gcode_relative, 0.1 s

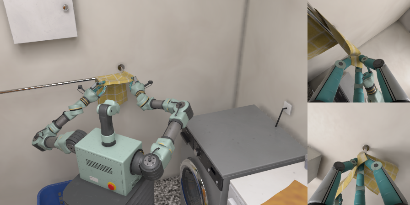R 611 224 1170, 67 72 19, 13 14 -98, 0, tips 0 -6 147, 9 2 150, 0 6 147. L 478 356 1170, 91 -24 35, -34 9 94, 0, tips 0 8 148, 4 -5 147, -6 -4 148. Camera -933 -770 2064, 76 42 -50, 47 -88 -2

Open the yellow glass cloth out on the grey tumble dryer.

T1 G91 G1 X0.9 Y-11.4 Z9.0 A-0.4 B0.1 C-0.9 S43.0
T2 G91 G1 X1.5 Y-11.4 Z8.6 A0.3 B0.7 C-0.7 S40.8
